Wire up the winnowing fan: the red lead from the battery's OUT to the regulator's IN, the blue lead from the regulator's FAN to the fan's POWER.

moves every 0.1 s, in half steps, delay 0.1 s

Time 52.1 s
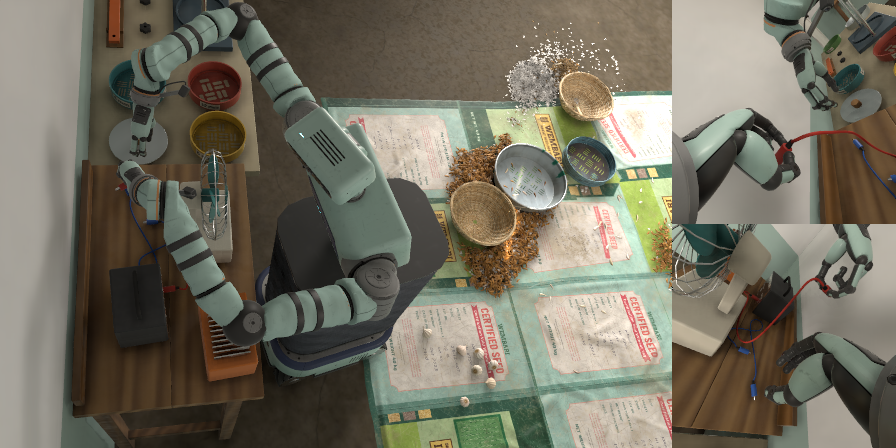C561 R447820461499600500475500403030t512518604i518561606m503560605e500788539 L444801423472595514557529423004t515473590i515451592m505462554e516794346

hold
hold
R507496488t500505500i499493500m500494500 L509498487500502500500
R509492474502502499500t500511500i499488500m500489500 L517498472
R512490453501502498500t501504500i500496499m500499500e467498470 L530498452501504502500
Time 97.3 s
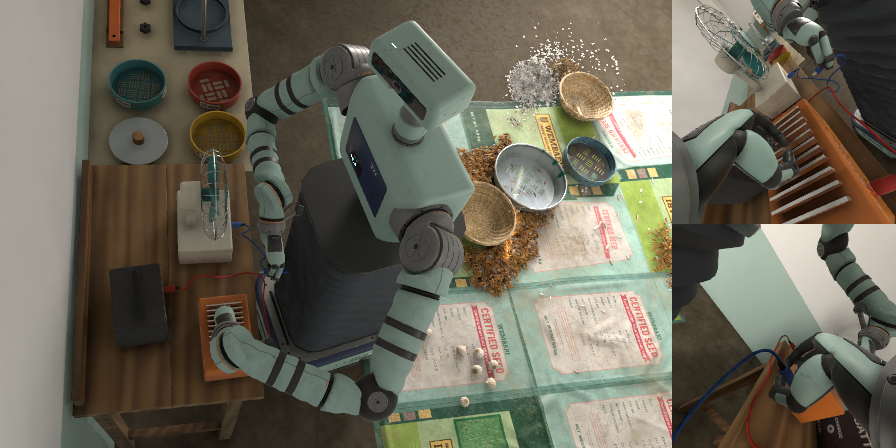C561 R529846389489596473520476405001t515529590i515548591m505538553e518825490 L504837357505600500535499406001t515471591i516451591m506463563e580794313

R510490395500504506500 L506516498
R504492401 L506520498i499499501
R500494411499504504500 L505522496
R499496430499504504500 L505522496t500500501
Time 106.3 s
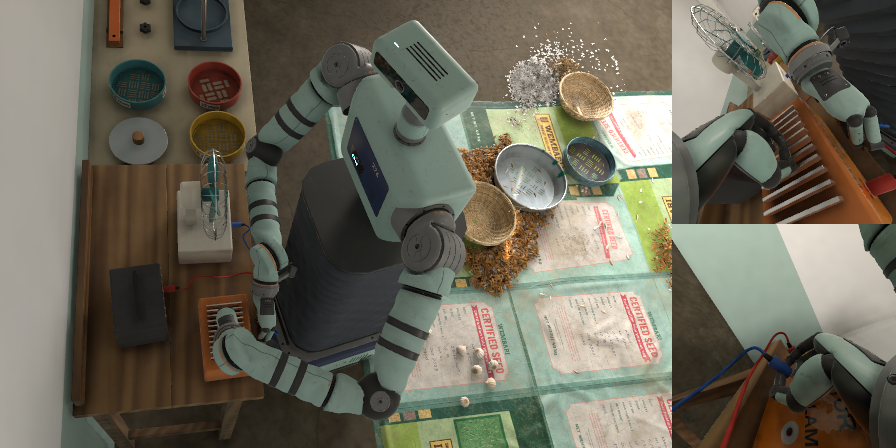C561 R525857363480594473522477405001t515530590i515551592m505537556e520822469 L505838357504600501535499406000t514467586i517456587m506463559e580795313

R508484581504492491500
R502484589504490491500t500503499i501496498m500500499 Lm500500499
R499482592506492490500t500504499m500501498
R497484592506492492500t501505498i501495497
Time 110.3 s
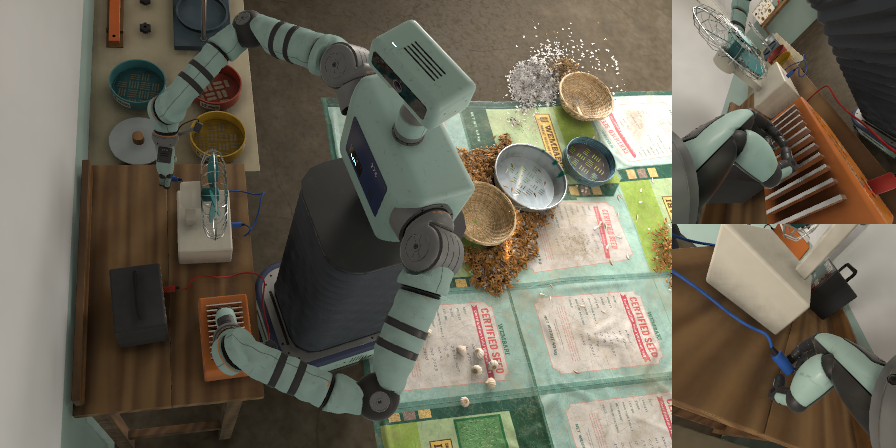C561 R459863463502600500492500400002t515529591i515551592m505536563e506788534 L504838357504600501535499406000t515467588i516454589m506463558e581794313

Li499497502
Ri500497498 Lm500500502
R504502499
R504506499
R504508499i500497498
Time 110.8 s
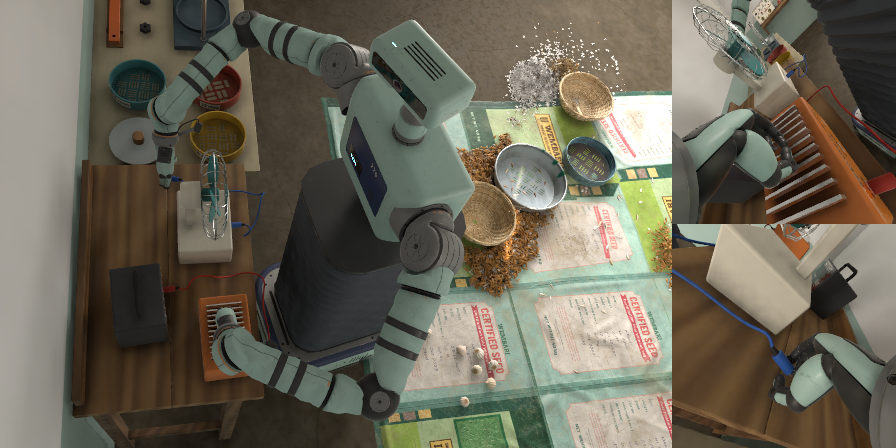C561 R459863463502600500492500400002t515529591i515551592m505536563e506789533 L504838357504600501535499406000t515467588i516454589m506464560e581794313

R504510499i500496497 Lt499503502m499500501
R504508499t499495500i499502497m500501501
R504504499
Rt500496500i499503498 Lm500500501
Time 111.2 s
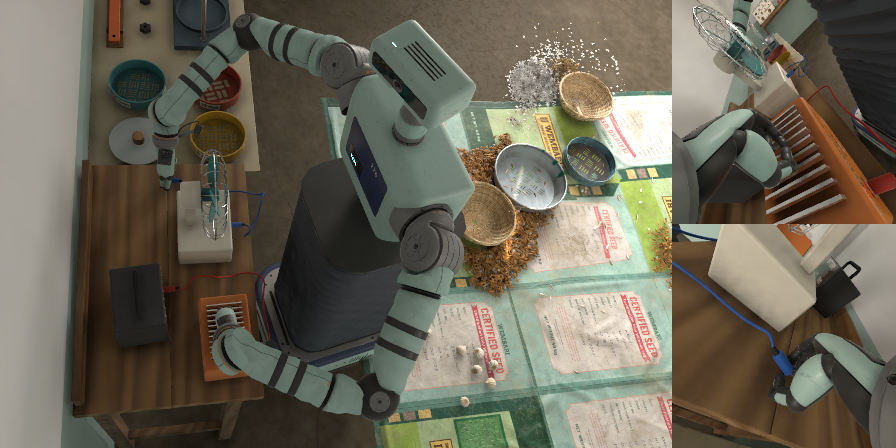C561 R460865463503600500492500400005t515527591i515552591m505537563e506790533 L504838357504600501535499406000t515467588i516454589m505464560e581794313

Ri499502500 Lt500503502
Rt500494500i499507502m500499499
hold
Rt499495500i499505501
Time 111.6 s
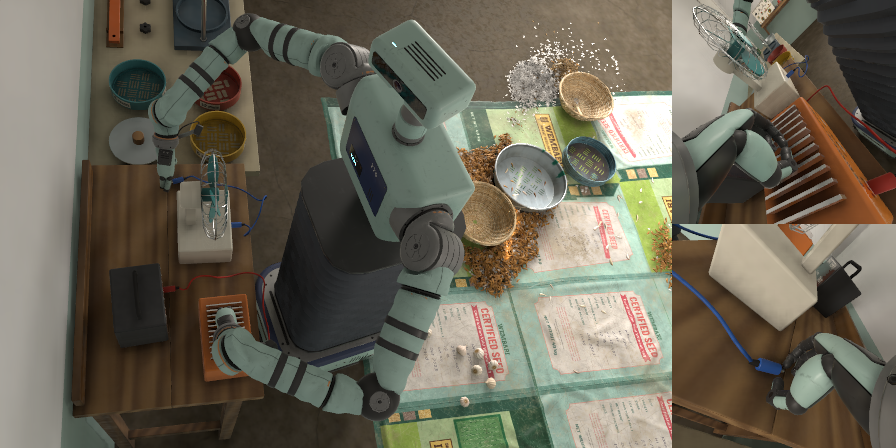C561 R460866463502600500492500400010t515523591i515555590m505537563e506790533 L504838357504600501535499406000t515467588i516454589m505464561e581794313

hold
Rt499497500i499503500
Ri500503500
hold
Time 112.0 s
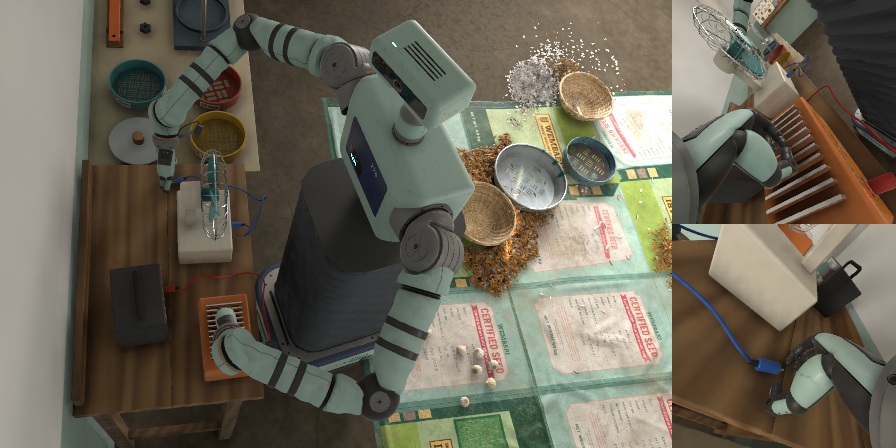C561 R460866463502600500492500400019t514517590i514562591m505536562e506790533 L504838357504600501535499406000t515467588i516454589m505464561e581794313

Rt500499500
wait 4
R506496498
hold
hold
hold
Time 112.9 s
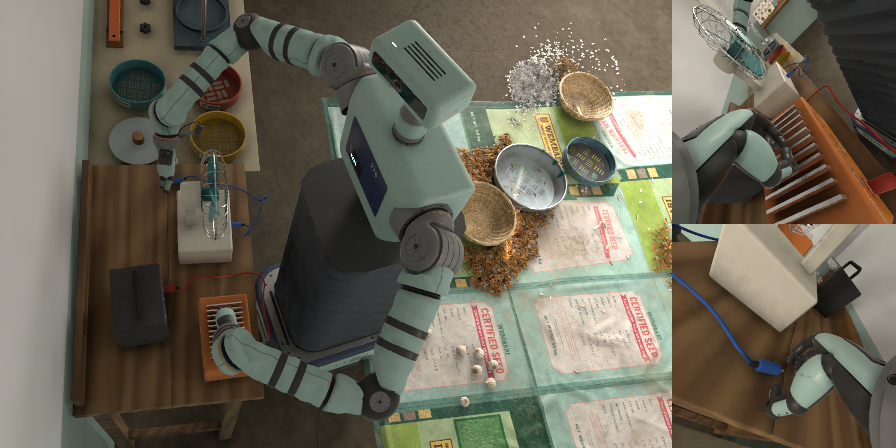C561 R460865463502600500492500400020t513516590i514563591m505536562e506790533 L504838357504600501535499406000t515467588i516454589m505464561e581794313

R508488498501494504500
R512478499500486508500t500502500i500498500
R517478501500472515500t500503499i500497499
R522484504500456521500t500502500i500498500
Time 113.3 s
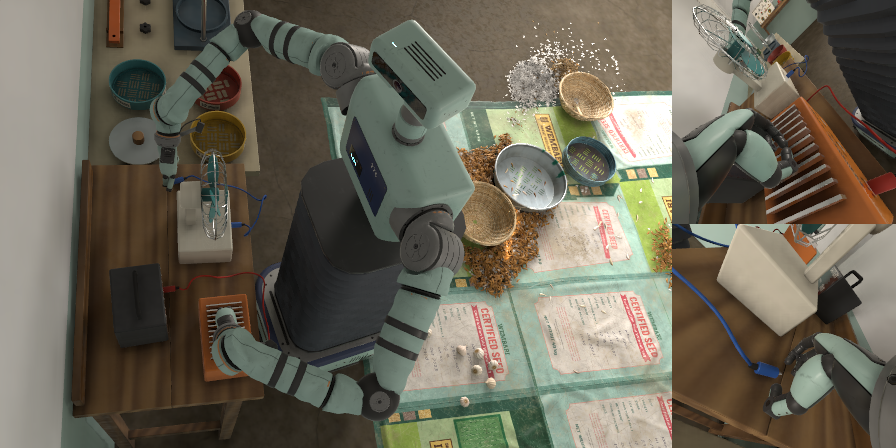C561 R462862464496600499504500400018t513518590i514561591m505536562e507788535 L504838357504600501535499406000t515468589i516454589m505464561e581794313

R526492503497448526500i500499500
R530502502492448525500t500503499i500497499m500500498
R523510502493460519500t500502500i500497500m500501500
R517516501495474512500m500500499
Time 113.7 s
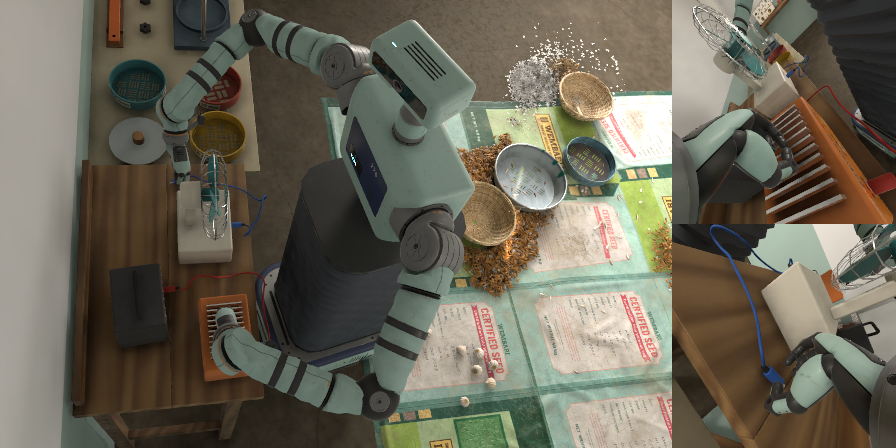C561 R466862464480597491540500408014t514520590i514558591m505537561e510791537 L504838357504600501535499406000t515468589i516454589m505464561e581794313

R511516501500488506500i500499501m500500501
R504512501
R502508499500500500500t501504499i501496499m500500499
R504504499t501504500i500495500m500500501
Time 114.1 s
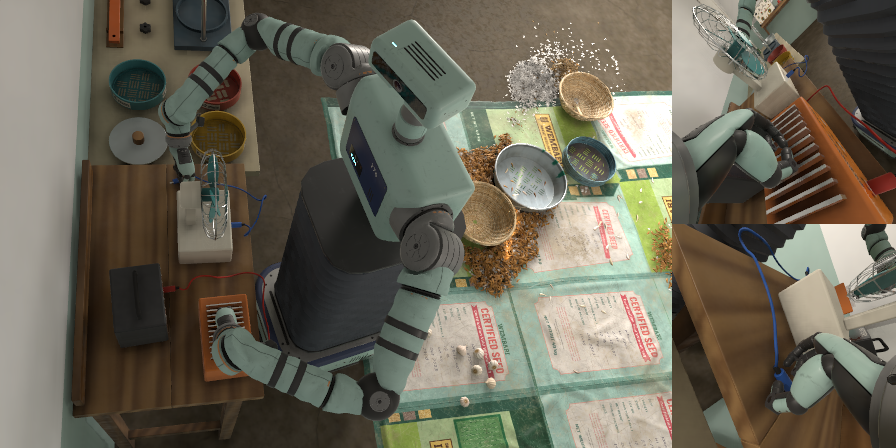C561 R467866465478597489545500411013t514521590i514557591m505537562e511793537 L504838357504600501535499406000t515468589i516454589m505464561e581794313

Rt501504500i500495500
R502498499i500496501m500500501
Rt500502500i500495500
Rt500502500
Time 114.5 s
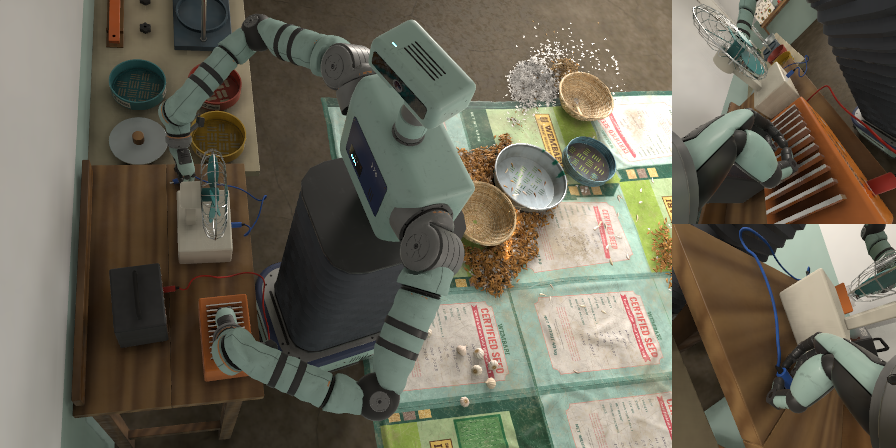C561 R467866465478597489545500411006t514525590i515551592m505536563e511793537 L504838357504600501535499406000t515468589i516454589m505464561e581794313

Rt500503500i500495500
Rt500500499i500498499
Rt501504498i501496498m500500498
Rt501507496i502493495m500500497
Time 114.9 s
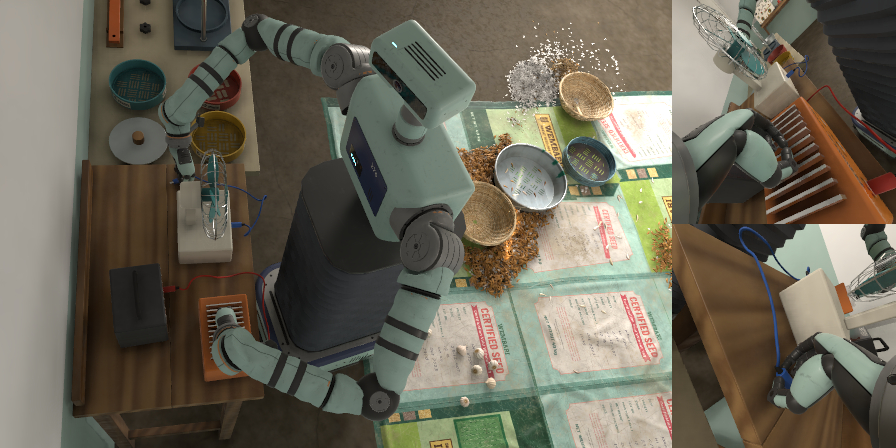C561 R467866465478597489545500411004t514526590i515549591m505536562e511793537 L504838357504600501535499406000t515468589i516454589m505464561e581794313

Rt501508497
Rt501509497i501492496m500500497
Rt501507498i501493498m500500497
R503496497t500503499i500496499
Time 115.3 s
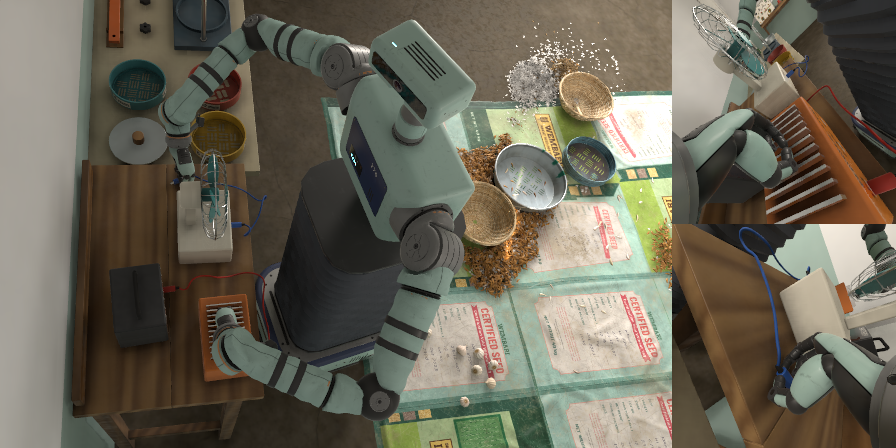C561 R467866465478597489545500411002t515527590i516549591m505537558e511793537 L504838357504600501535499406000t515468589i516454589m505464561e581794313

Rm500500497
hold
Rm500500497
hold
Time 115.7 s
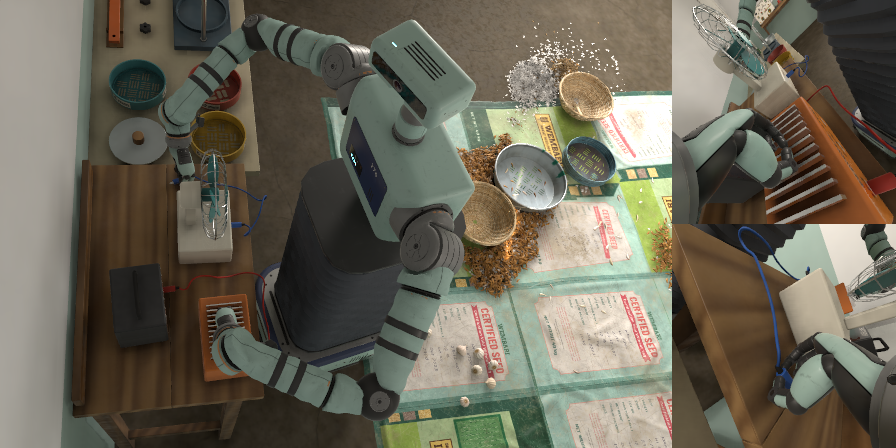C561 R467866465478597489545500411003t514527590i515549592m505537555e511793537 L504838357504600501535499406000t515468589i516454589m505464561e581794313

hold
R504492499
R508486500
R519476501e498484507
R535464505502498499500
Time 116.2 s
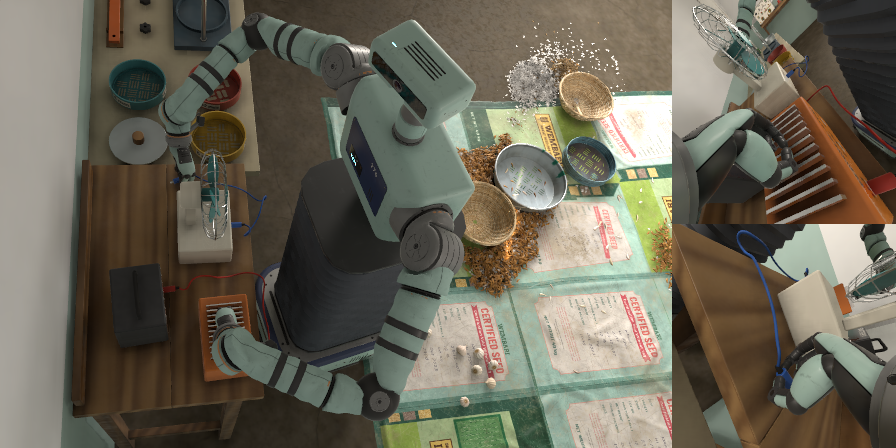C561 R467865465478597489545500411003t514527590i515549592m505537554e511792538 L504838357504600501535499406000t515468589i516454589m505464561e581794313

R561456510501498498500t501504499m500501499
R586452511501498496500t501505498i501495497
R599458505500496494500t501506498i501494497
R603466498500494492500t501507497i501493496
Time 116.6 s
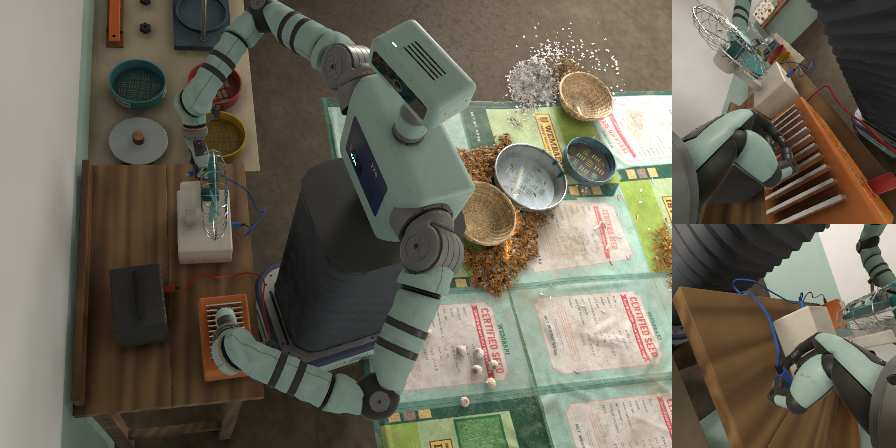C561 R480855467479597489546500411004t515527590i515549592m505537553e515783546 L504838357504600501535499406000t515468589i516454589m505464561e581794313

R601476482498494492500t501508497
R597482467498496492500i502492496
R592484449496496493500
R590488435496498493500t501509496i502491495
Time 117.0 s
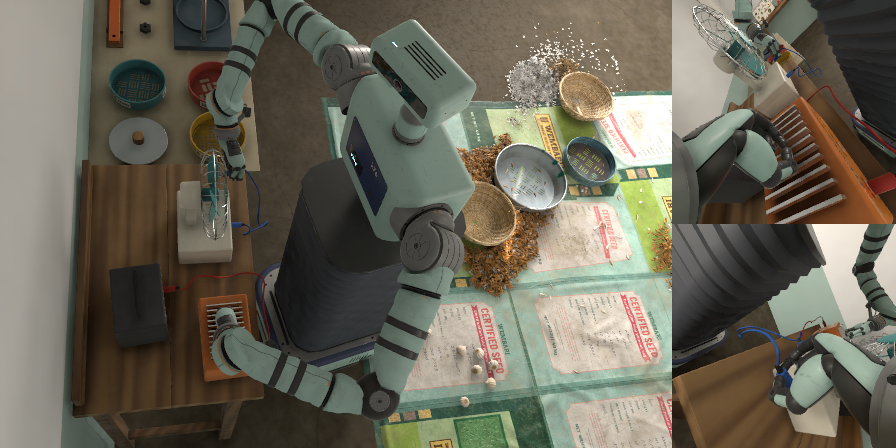C561 R504849462484598487549496413003t515527590i516548591m505538553e519779550 L504838357504600501535499406000t515468589i516454589m505464561e581794313

R576490423494500493500t501508497i501492496
R561492412494500493500t501507498i500493497
R552496404494500493500t501508497i500492496
R546498398492502494500
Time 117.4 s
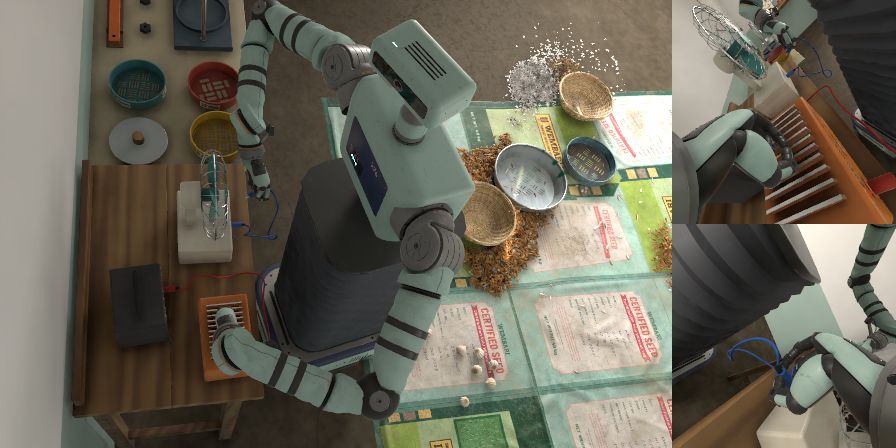C561 R519848445489598483549490413003t515527590i516548592m505538553e514794539 L504838357504600501535499406000t515468589i516454589m505464561e581794313

R538496390493506496500t501509496i501491495
R528494386493506498500
R523494388494508500500
R520494395494510500500
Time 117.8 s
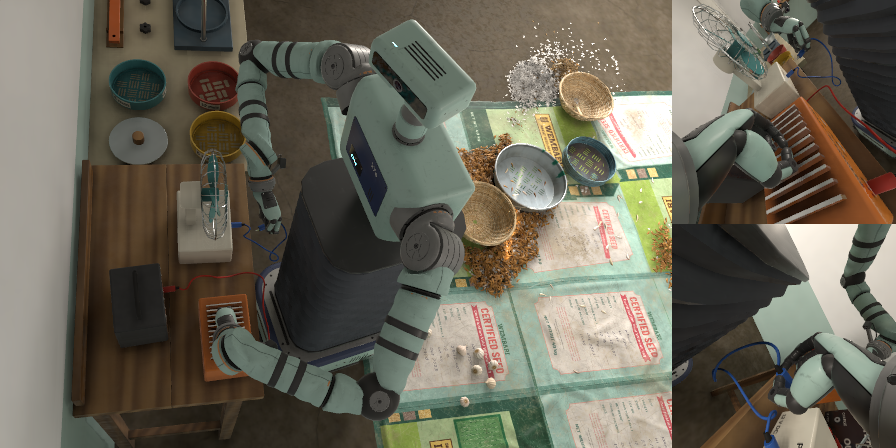C561 R525847420491597478545485412003t515527590i515548592m505538553e510810518 L504838357504600501535499406000t515468589i516454589m505464561e581794313

R519494397494510500500e504544410
R516496396496512499500e510538408
R513494390496514501500e512530403
R512492387497516503500
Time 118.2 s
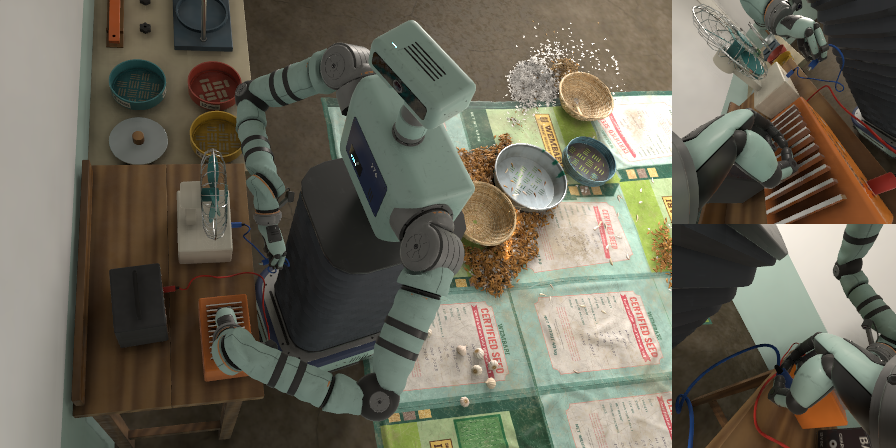C561 R528846397490597476537481409003t515527590i515548592m505538553e512820494 L504838357504600501535499406000t515468589i516454589m505464561e581794313

R514488386497516503500
R513486392497516503500
R510490402499516502500
R506494411499516502500
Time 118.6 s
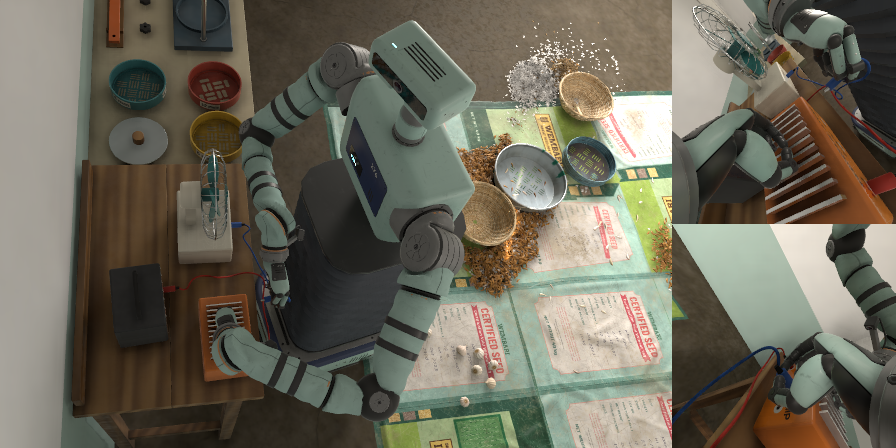C561 R531843372485596476526480406003t515527590i515548592m505538553e518821471 L504838357504600501535499406000t515468589i516454589m505464561e581794313

R503496429499512502500
R499496446499508502500
R499498465498506501500
R498500480498504501500
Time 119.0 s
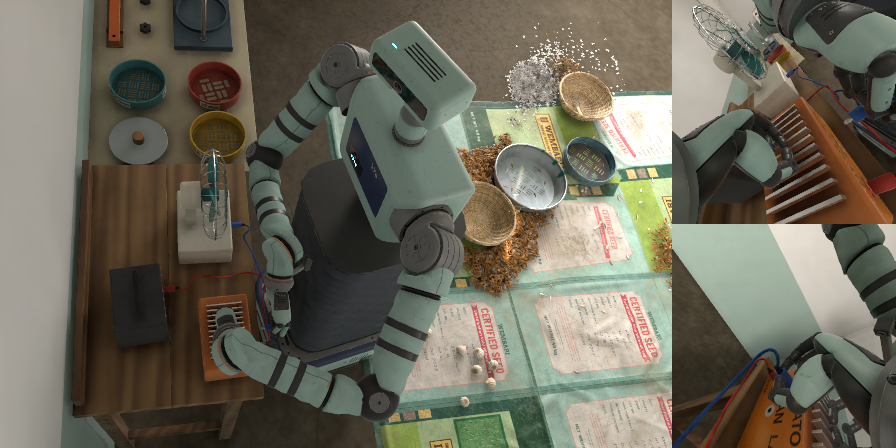C561 R531842358483596477519480404003t515527590i515548592m505538553e522819459 L504838357504600501535499406000t515468589i516454589m505464561e580794313

Rt502508497i502492496
R501500498t501505498i501495497
Rt501504499i501496498
hold
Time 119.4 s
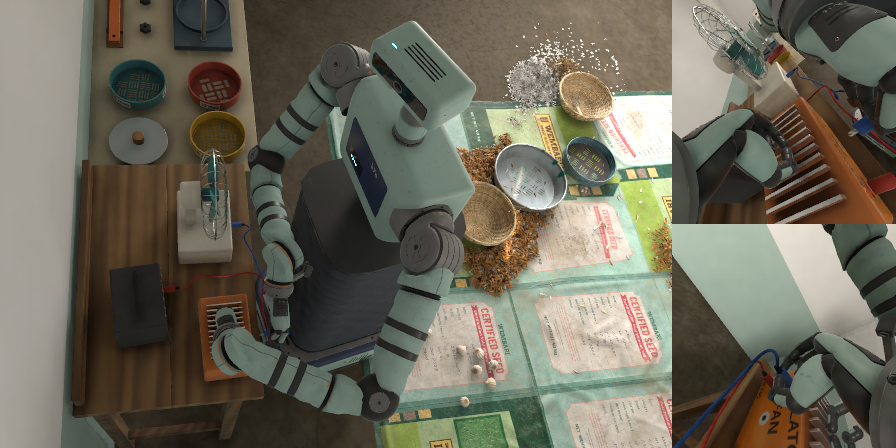C561 R530842356482596477518480404003t515527590i516548592m505538553e522819458 L504838357504600501535499406000t515468589i516454589m505464561e581794313

hold
hold
hold
R502502499
hold
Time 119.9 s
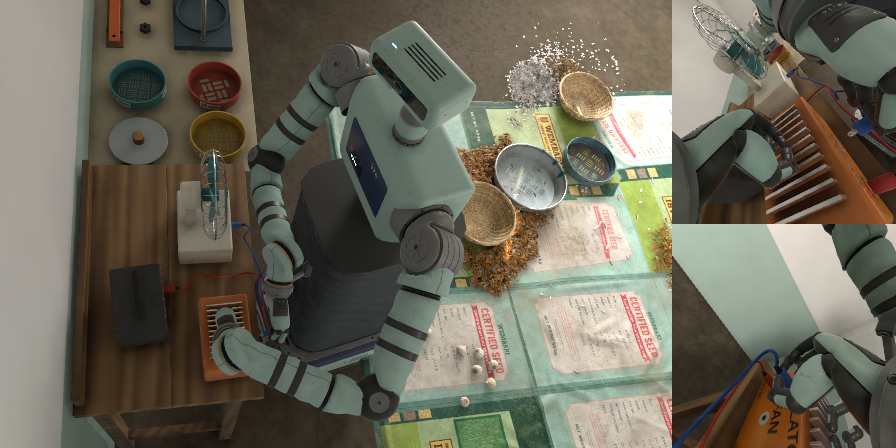C561 R530842356482596477518480404004t515527591i516548592m505538553e522819458 L504838357504600501535499406000t515468589i516454589m505464561e581794313

hold
hold
hold
R499516504501502502500 L504512501
R495532512 L504520501
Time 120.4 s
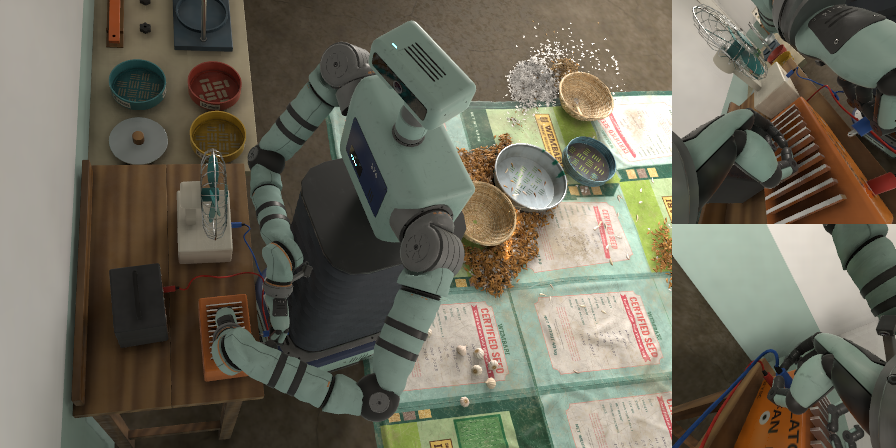C561 R530844357481595477517480404004t515527591i516548592m505538553e523820459 L504838357503600501535499406000t515468589i516454589m505464561e581794313

R490542515501502502500
R488548516
R490544509500502500500 Lt499501502i499497503
R492536502
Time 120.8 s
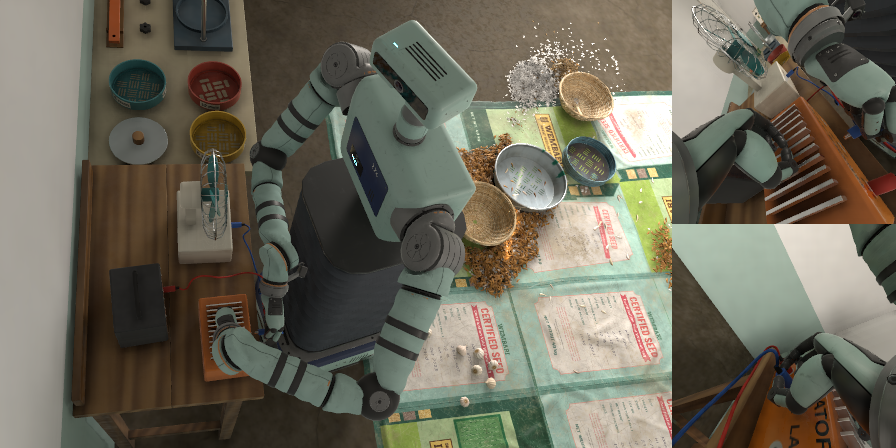C561 R528852360480595477516480403004t515527591i516548592m505538553e523822463 L504838357503600501535499406000t515469588i516455588m505464561e580795313

R494522500
R498512499
hold
Lm500500499
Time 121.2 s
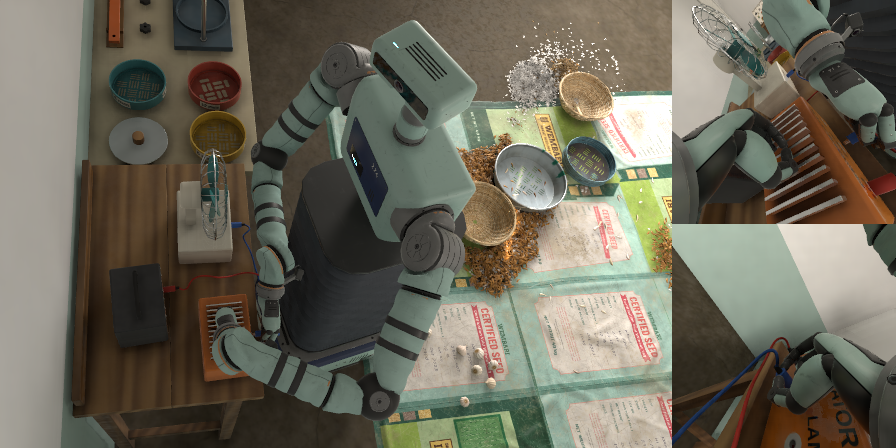C561 R527857360480595477516480403004t515527591i516548592m505538553e524823464 L504838357503600501535499406000t515469588i516455588m505464561e580795313

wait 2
R501500496 L506524498
R500500492 L506528498
R498500492 L505530496t500500502i499498503
R495500495 L505534496t500498502i499499503m500500499
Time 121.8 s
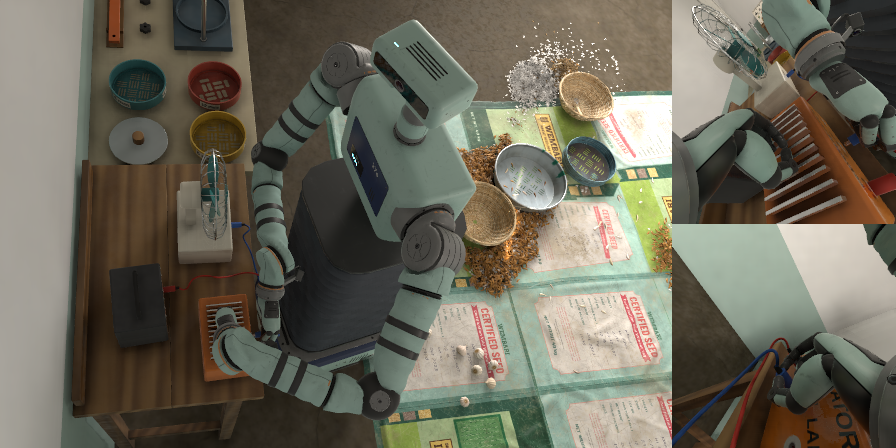C561 R526857359480595477516480403004t515527591i516548592m505538553e524822463 L504838357503600501535500406000t515469588i516455588m505464560e580795313

R495500495 Lt500497501i500500502m500500498
R494500493 Lm500500497
R494500493 Lt500496501i500501502
R495502497 Lt500498501i499499502m500500497
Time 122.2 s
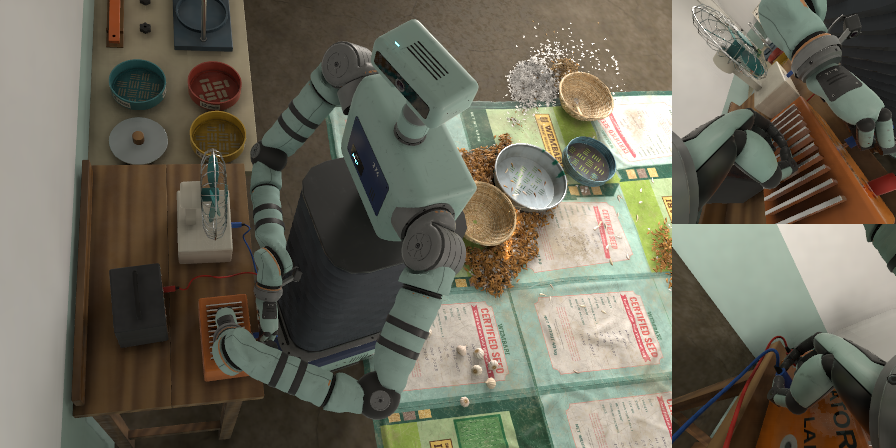C561 R525857359481595477516480403004t515527591i516548592m505538553e523822463 L504838357503600501535500406000t515467587i517456587m505464557e580795313

Lt500499502i499498503
Lt500500502m500500497
Rt501506498i501494497 Lm500499498
Rt501507497i501493496 Lt500501503i499497504
Rt501509496i502491495 Lm500499500
R497500497500498500500t501515492i502486491m500500501 L505530496m500500501
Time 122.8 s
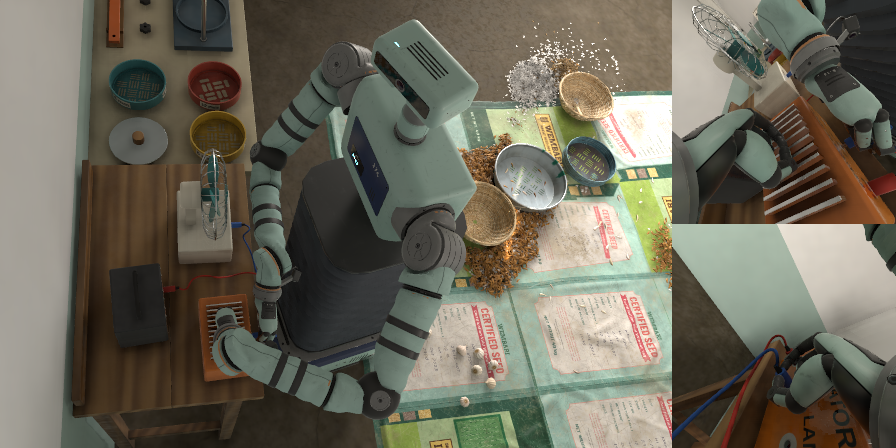C561 R525857359480595477516480403003t516527590i516548592m505538553e523822463 L504838357503600501535500406000t515467586i517456587m505463554e580795313

R498500499500494500500t502517491i503485490 L506528498
R496500499502494499500t501514493i501487492m500501500 L508526498m500500501
R491500498502494499500t501515492i502485490m500500499 L510524499
R489500499500494500500t502517491i504484489 L513524501m500500501
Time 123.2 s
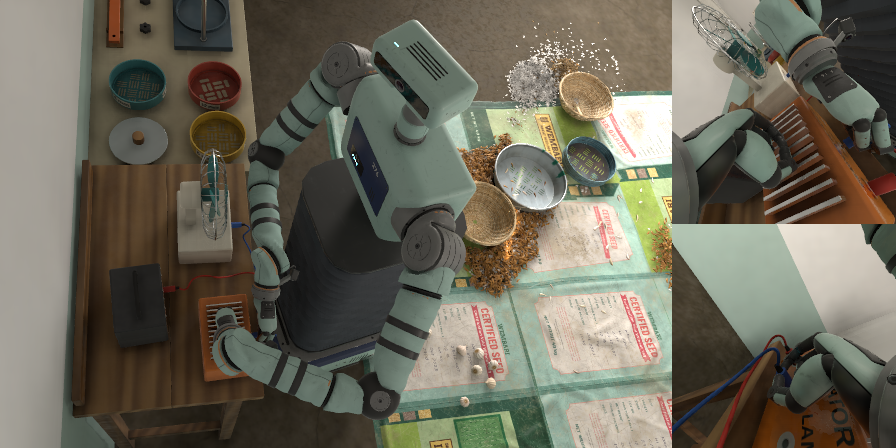C561 R524857359481595477519480404002t516528590i515548592m505538553e520820463 L504838357503600501535500406000t515466586i517456587m505463555e581795313

R489500499501494502500t502518491i504483488 L513524501
R487502499 L515526500
R483502499t500517491 L515526502
R483502499
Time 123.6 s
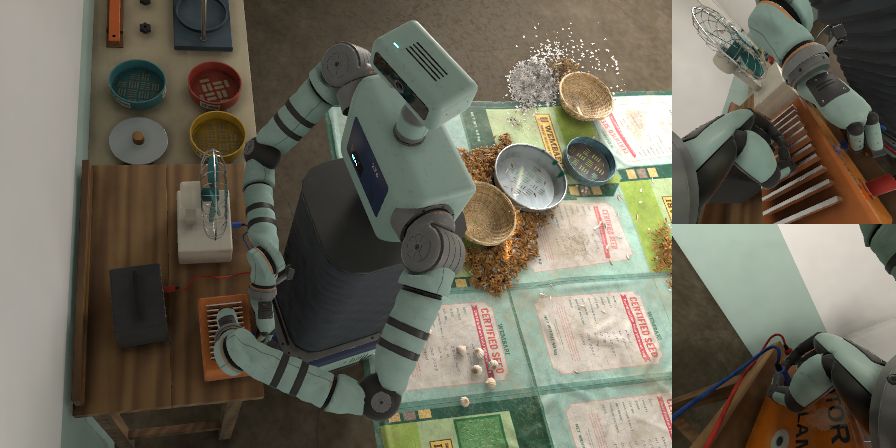C561 R523856359482595476523480405002t518528590i515548592m505538553e519819463 L505838357503600501535500406000t513466586i516456587m505463556e582795313

R485502498
R487502499500500500500
hold
hold
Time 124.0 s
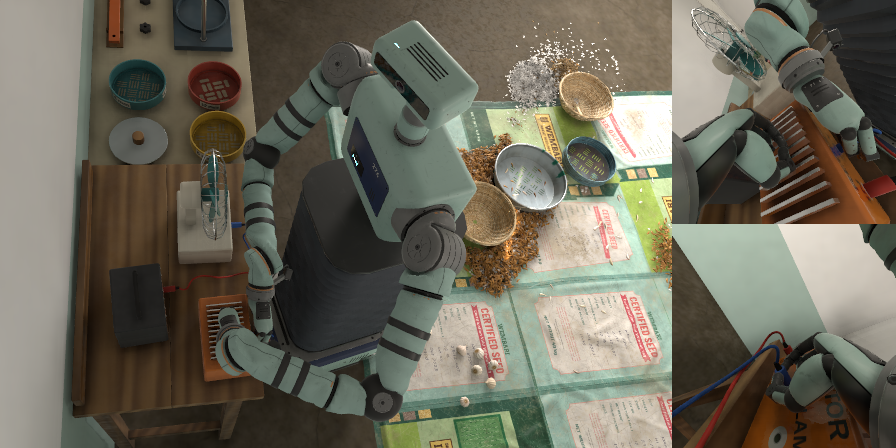C561 R522857358482595476523480405002t518528590i516548592m505538553e518818463 L506838357503600501535500406000t513466586i517456587m505463556e582795313

R494500500 L504526499m500500501
R498500501 L502524499
R502500501 L499524498
R502500501
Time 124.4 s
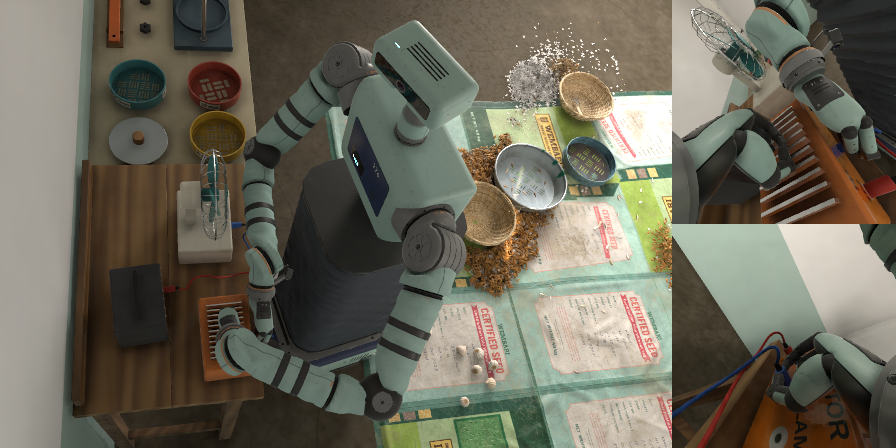C561 R523857359482595476523480405002t517528590i515548592m505538553e519819463 L505838357503600501535500406000t514466586i517456587m505463556e581795313

R502500499
hold
Li499497504m500500499
hold
Rt502517489
R502502499
R504502499
